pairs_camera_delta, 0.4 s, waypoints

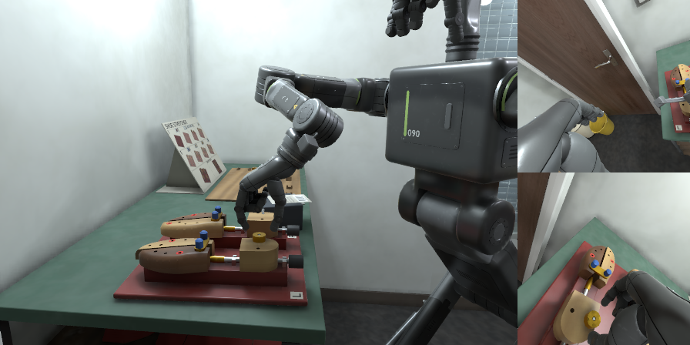R 2 100 661, -1 98 22, -99 -3 12, 25, tips 15 19 125, 15 74 125, 7 44 74, -10 41 66, -21 39 59. L 217 -182 434, 0 97 22, 88 -10 46, 96, tips 15 12 123, 21 -106 124, 4 -106 125, -13 -107 122, -28 -104 102. Base. Camera 361, 0 -98 -22

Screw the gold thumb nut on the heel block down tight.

R: position x=+0 y=+0 z=+0 grip=+37 thumb thumb_x=+0 thumb_y=-24 thumb_z=+0 index index_x=+5 index_y=+22 index_z=+1 middle middle_x=-3 middle_y=+27 middle_z=+44 ring ring_x=+0 ring_y=+0 ring_z=+0 little little_x=+0 little_y=+0 little_z=+0 | L: position x=+0 y=+0 z=+0 rotation rx=-0.1 ry=+0.0 rz=+0.0 | base forward=+0 left=+0 turn_left=+0.0
